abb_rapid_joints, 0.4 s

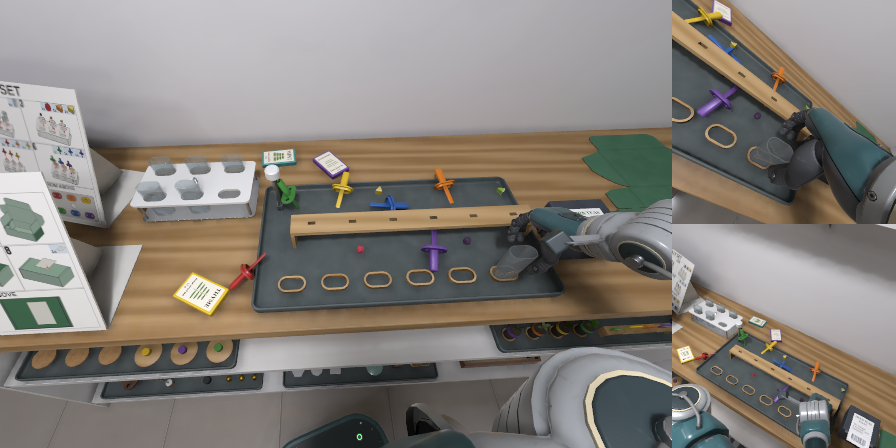R joints 78 129 -99 132 -117 38 -147, 272 -464 973, 0 0 -100, 95 -30 0, 55, tips 15 12 124, 24 82 125, 6 82 125, -10 40 66, -21 39 60. Torso joints 734. Base. Head -21 53. Camera 120 -32 1448, 57 -21 -80, -35 -94 0
MoveAbsJ [78.5,129.3,-99.1,132.2,-117.4,38.4,-146.5], vmax, fine, tool0;
g_MoveTo 54.6;
Set_thumb [14.8,12.2,124.2];
Set_index [23.9,81.8,125.2];
Set_middle [6.4,81.9,125.1];
Set_ring [-9.8,40.3,65.9];
Set_little [-21.3,39.3,59.7];
Set_torso [734.4];
Set_base [0.0,0.0,0.0];
Set_head [-20.6,52.7];

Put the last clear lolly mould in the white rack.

MoveAbsJ [78.7,128.8,-99.2,132.2,-118.0,38.6,-145.8], vmax, fine, tool0;
Set_thumb [15.0,12.6,123.8];
Set_index [23.9,81.4,125.2];
Set_middle [6.4,82.0,125.2];
Set_little [-21.2,39.4,59.8];
Set_base [0.0,0.1,0.0];
